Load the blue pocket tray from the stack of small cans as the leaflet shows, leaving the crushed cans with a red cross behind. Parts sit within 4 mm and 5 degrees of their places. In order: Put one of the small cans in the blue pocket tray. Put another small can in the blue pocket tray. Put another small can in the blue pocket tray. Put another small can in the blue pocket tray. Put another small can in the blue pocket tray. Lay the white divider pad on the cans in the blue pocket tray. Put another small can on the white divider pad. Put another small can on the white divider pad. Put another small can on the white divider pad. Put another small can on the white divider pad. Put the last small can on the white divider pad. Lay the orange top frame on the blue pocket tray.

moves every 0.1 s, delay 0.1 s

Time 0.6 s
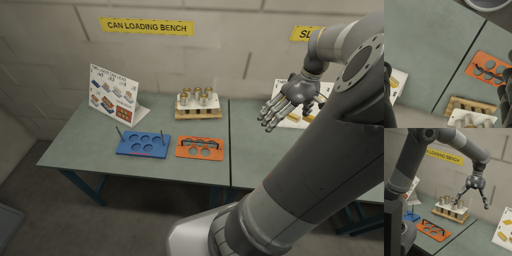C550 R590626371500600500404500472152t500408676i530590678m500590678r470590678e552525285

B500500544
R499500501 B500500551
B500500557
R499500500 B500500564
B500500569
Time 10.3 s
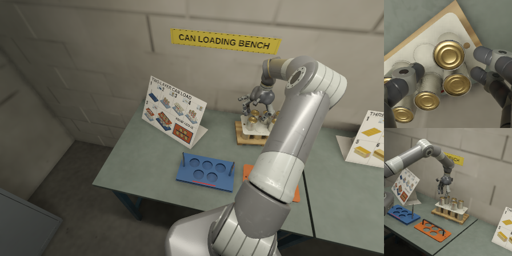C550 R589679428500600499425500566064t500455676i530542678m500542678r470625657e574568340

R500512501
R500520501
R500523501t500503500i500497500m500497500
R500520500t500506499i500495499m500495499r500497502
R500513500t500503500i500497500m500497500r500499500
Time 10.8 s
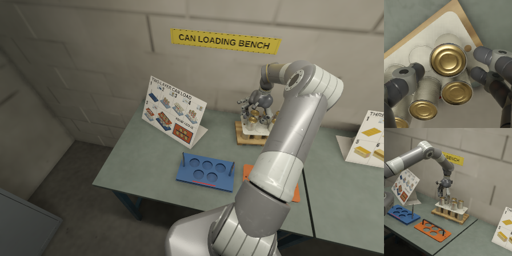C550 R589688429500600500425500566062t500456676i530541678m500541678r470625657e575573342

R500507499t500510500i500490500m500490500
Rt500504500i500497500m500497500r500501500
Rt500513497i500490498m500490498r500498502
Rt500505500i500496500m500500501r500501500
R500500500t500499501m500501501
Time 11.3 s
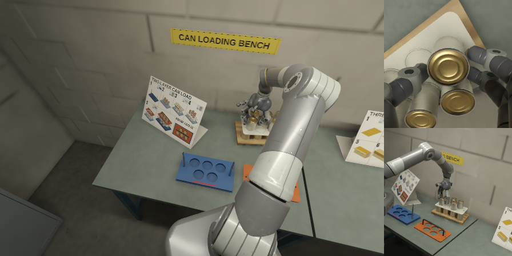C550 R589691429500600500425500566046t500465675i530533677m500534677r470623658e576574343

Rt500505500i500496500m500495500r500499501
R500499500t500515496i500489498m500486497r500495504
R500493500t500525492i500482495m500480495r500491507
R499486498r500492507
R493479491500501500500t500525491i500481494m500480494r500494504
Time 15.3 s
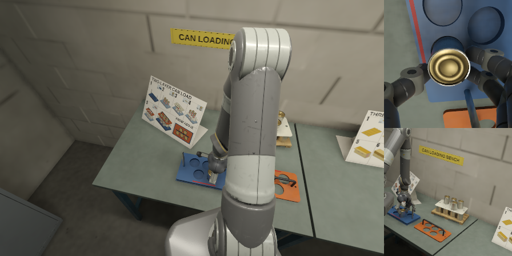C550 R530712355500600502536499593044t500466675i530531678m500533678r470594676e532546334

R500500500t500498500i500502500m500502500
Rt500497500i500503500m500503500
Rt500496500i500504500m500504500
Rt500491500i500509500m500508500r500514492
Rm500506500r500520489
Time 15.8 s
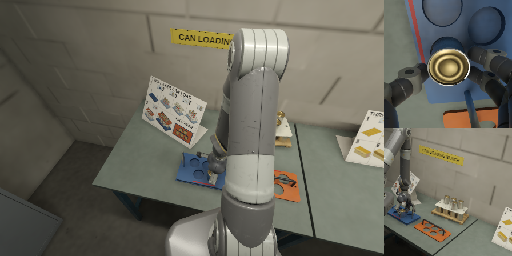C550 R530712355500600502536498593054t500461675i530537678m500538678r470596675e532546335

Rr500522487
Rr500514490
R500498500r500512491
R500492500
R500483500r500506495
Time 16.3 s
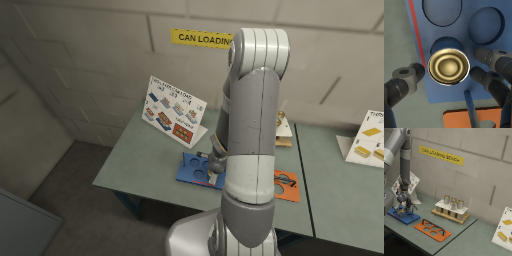C550 R530711355500600502536498593063t500455675i530542678m500542678r470623659e532545333

R502472500
R506464503e517476465
R512459509500501500500e521476461
R520460515500504500500r500503497e520481464
R527465521499508500500r500503497
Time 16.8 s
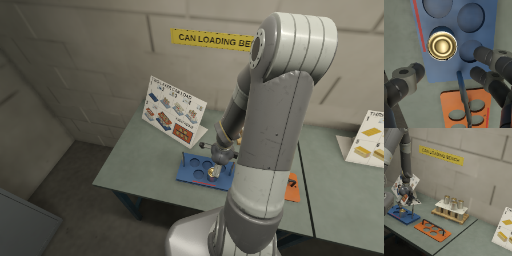C550 R535692358501600503539497592063t500455675i530542678m500542678r470620661e540533315

R532471524499512500500
R534478526499516500500r500503497
R535484525499517500500r500503497
R535488525500517500500r500503497
R536490526500517500500r500503497
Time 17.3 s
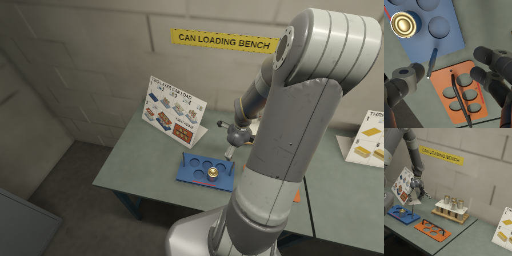C550 R554680372501600501563499578063t500455675i530542678m500542678r470618663e546532311

R536492527500518500500r500503497
R536493527500518500500
R536493526500517500500r500505496
R536493526500517500500r500506495
R536493526500517499500
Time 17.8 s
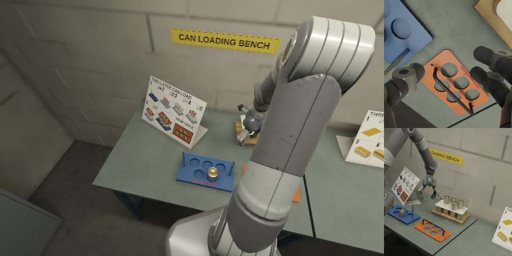C550 R573676386500600500585500552063t500455675i530542678m500542678r470618663e552538319

R537493526500517499500r500505496e513513514
R536493526500517500500r500505496
R536493525501517500500
R535493526501517499500r500503497
R535493526500517499500
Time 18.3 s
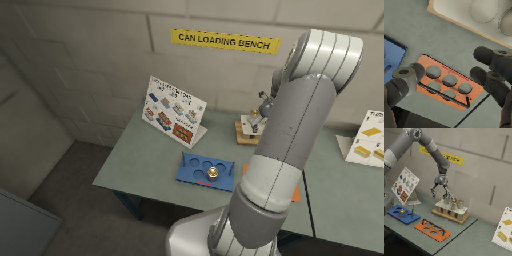C550 R593672400500600500598500522063t500455675i530542678m500542678r470622659e559546327

R536493526500517500500r500503497
R537496527501516500500r500504496
R538500527501515500500
R536507526500512500500
R528517520500508499500
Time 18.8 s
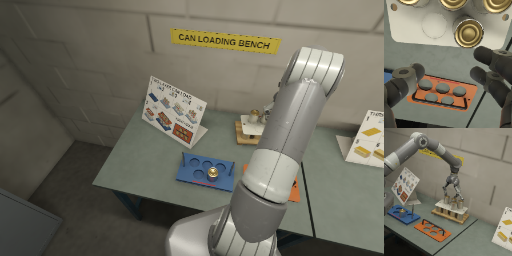C550 R613671415499600499600500492063t500455675i530542678m500542678r470622660e567561339

R518522513
R509519506501501499500
R503512502
R500506500
hold
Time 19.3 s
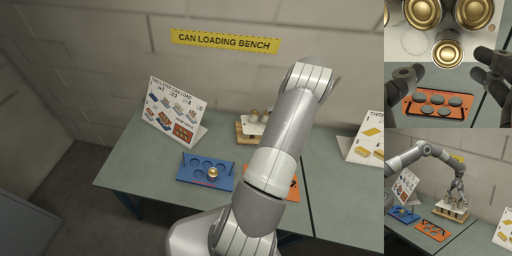C550 R619680419500600499599500489063t500455675i530542678m500542678r470622660e570570343

hold
hold
hold
R500505501
R500512501
R500519500e506508502
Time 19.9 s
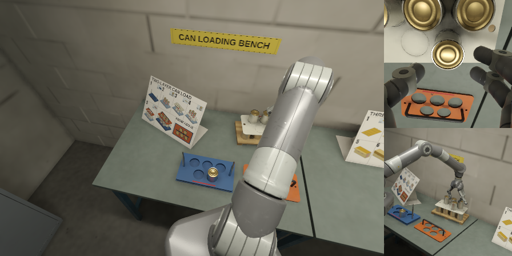C550 R619681419500600499599499489063t500455675i530542678m500542678r470622660e571571344

R500523500t500503500i500497500m500498500r500503497
R500519500t500506500i500496500m500495500r500502498
R500512500t500503500i500497500m500497500r500503497
R500506500t500510500i500490500m500489500
R500503499t500504499i500496499m500496499
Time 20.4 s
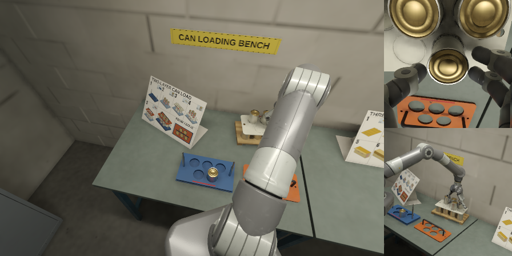C550 R619690419500600499599499489057t500459675i530539678m500539678r470620661e573575345

Rt500513497i500490498m500490497r500501499
Rt500500501i500495500m500499500r500504496
Rt500498501i500497501m500501501
Rt500504500i500498500m500496500r500504496
R500499500t500516496i500491498m500488497r500501499
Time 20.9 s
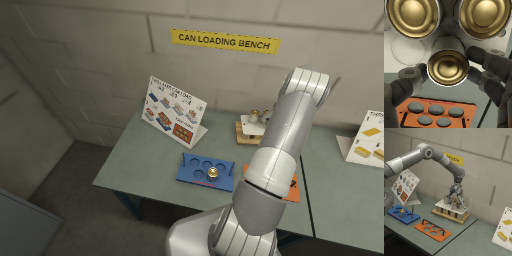C550 R619691419501600499599499489049t500462676i530532678m500534678r470620661e573575345

R499494500t500525492i500484495m500481494r500497502
R498486499t500524492i500484495r500494504
R490478495t500525492i500481494m500479494r500494504
R480476489500499500500i500482495r500497502
R467483484500496500500
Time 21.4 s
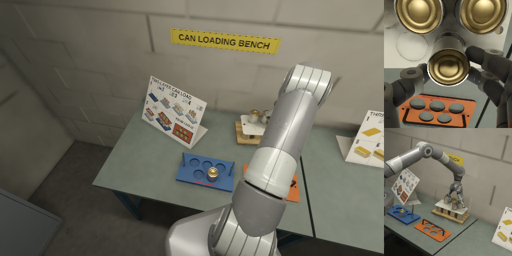C550 R616684417501600500599499489043t500466675i530531677m500533678r470607671e569567342

R457493479500493500500r500502499
R453500477500490500500
R453502476499489501500
R453502476499489501500
R453502476500488500500e484479485
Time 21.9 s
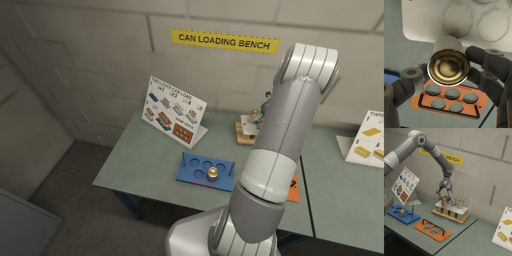C550 R592682405500600500600500505043t500466675i530531677m500533678r470608670e558551334

R453502476500488500500e485481485
R453502476499489501500e484484487
R453503476499489501500e483485488
R453503477499489500500e483486488
R453502476500489500500e482488489
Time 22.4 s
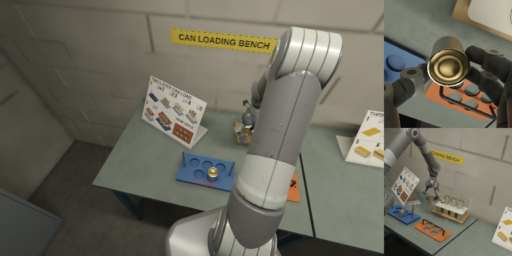C550 R566684392501600500596499527043t500466675i530531677m500533678r470608670e548542326

R453502476500488501500e482489489
R454503476499488501500e483490490
R454503476499489500500e483492491
R453503476500490500500
R454504477500490501500
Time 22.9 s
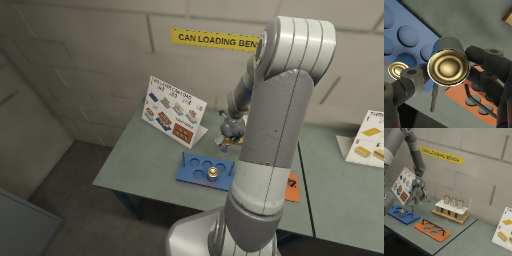C550 R541686379501600500588499547043t500466675i530531677m500533678r470608670e538536320

R459513479499493501500
R467522483499496500500
R481517491
R493505497
hold
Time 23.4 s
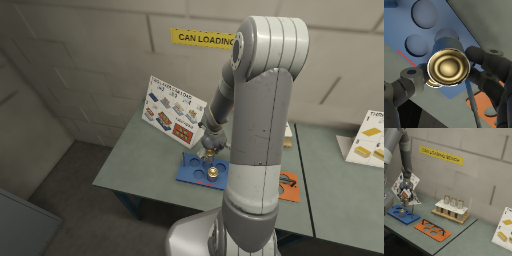C550 R524693370501600499583499556043t500466675i530531677m500533678r470608670e531537323

Ri500481494m500480495
R500501501
R500507501501500501500
R501514500502500502500
R501524499502500502500
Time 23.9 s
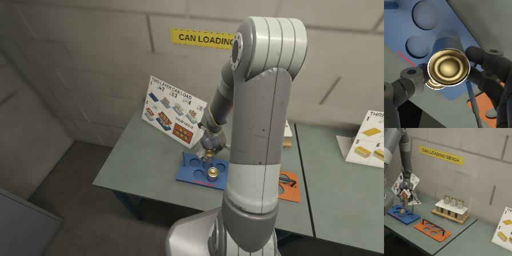C550 R524695371500600500583500555043t500467675i530531677m500533678r470608670e532539326

R500531499502500502500
R500529499
R500523500
R500517500
R500514500t500518495i500485496m500485497
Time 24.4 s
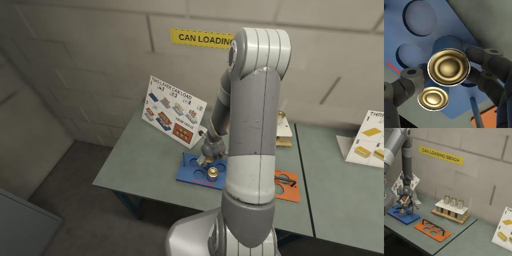C550 R524709371498600502583501555043t500467675i530531677m500533678r470608670e532548337

R500508500t500506499i500495499m500495499
R500503500t500499500i500501500m500501500
Rt500498500i500502500m500502500
Rt500497500i500503500m500503500
Rt500497500i500504500m500504500
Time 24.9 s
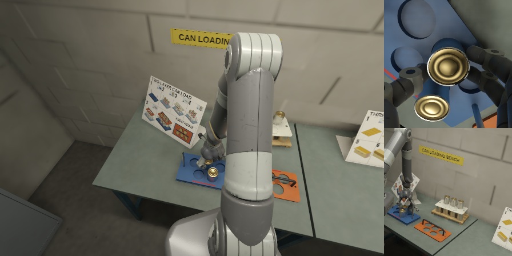C550 R524713371498600503583501555047t500464675i530533678m500535678r470608670e531550339

Rt500491500i500509500m500508500r500508494
Rt500491500r500511492
Rt500494500r500509494
Rm500502500
R500496500r500506495
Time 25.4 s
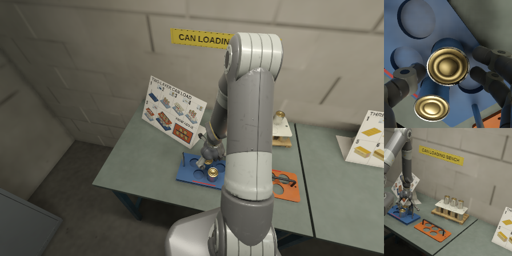C550 R524713371498600503583501555063t500456675i530542678m500542678r470616664e532550338

R500489500r500508493
R503479501
R508470504r500504496
R518469511
R532475519500500500500e525491486
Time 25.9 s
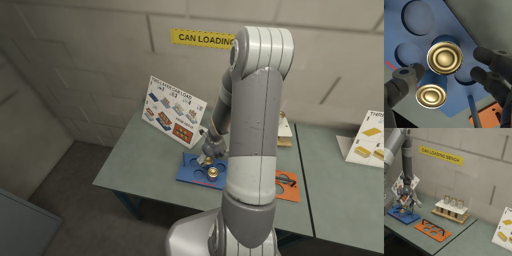C550 R526702372498600503583500555063t500456675i530542678m500542678r470624658e535542330

R541483525e529498493
R545488526e527503498
R544489526500500499500e524505501
R544489527e522506501
R544489527
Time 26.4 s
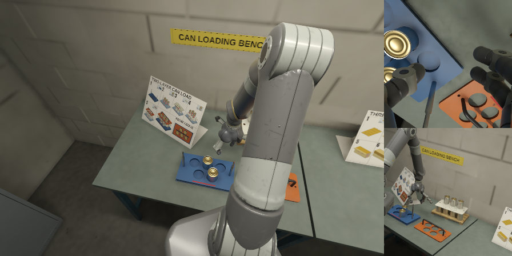C550 R549693386498600503583500556063t500456675i530542678m500542678r470624657e550543328

R545490526
R545489526
R544489526500500499500
R543489527
R544490527
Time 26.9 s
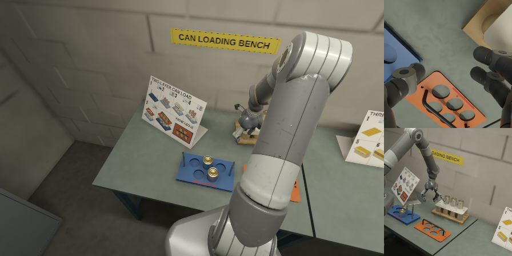C550 R573687400499600503583499556063t500456675i530542678m500542678r470624657e560549331

R545490526501500499500
R545489526
R544489526e519520509
R544489527e519523510
R545490527e518526512
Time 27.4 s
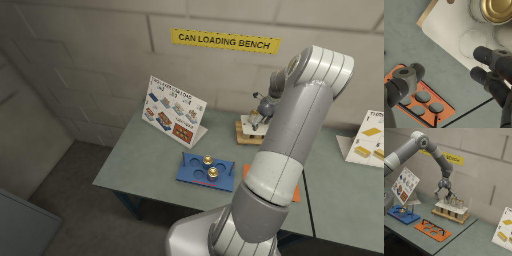C550 R598681415499600503583499556063t500456675i530542678m500542678r470624657e570560336

R544490526501500498500e516527513
R543490525
R541490525
R537495523
R532505519
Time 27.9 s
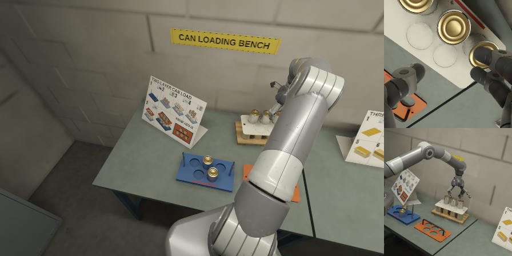C550 R621676429500600503583498556063t500456675i530542678m500542678r470624657e578579344

R527512517
R518511512
hold
hold
hold
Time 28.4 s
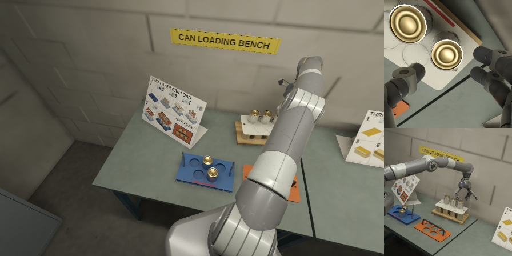C550 R631680435501600504583498556063t500456675i530542678m500542678r470624657e581594348

R500505500
R500513500
R500519500
R500522500t500503500i500497500m500497500
R500519500t500506500i500496500m500496500r500498502
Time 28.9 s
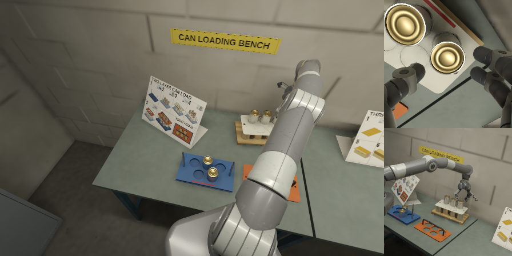C550 R631686435501600504583497556063t500456675i530542678m500542678r470624657e582597349

R500513500t500503500i500497500m500497500r500501500
R500505500t500510500i500491500m500490500
R500502500t500504500i500497500m500496500r500500501
Rt500513498i500490499m500490498r500494505
Rt500499500i500496500m500495500r500499500
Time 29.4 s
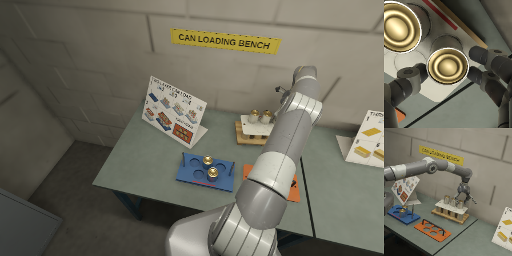C550 R631691435501600504583497556048t500463675i530535678m500534678r470625657e582599349

Ri500496500m500500501
Rt500505499m500496499r500505496
R499499500t500517496i500491498m500490497r500502498
R499493500t500526492i500484495m500482494r500497502
R500484500i500483495m500482495r500493505
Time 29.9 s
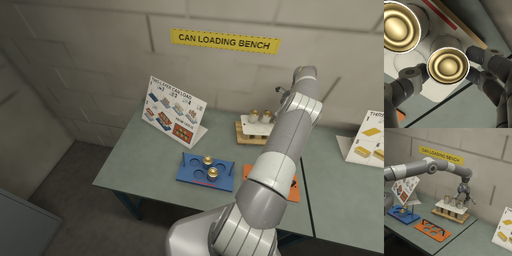C550 R631691435501600504583497556042t500466675i530532678m500532678r470619662e582598349

R500471500t500524492i500480494m500480494r500494505
R499461499m500481495r500497502
R496453497t500523493i500481495r500499500
R492453494r500499501
R483470489499499500500t500522493i500482495m500482495r500496503
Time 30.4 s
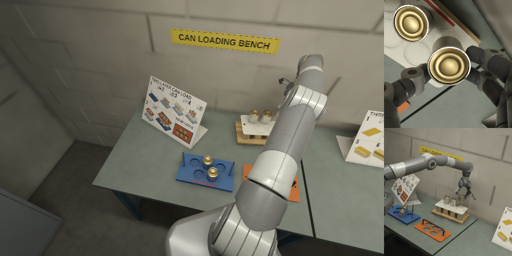C550 R630672434501600504583496556041t500467675i530531678m500531677r470609669e579585346

R474489484499497500500r500494504e492459484
R469498482499496501500t500521493r500497502
R466501478500492501500r500501499
R460505475500488500500i500483495m500483495r500502499
R456507472500486500500
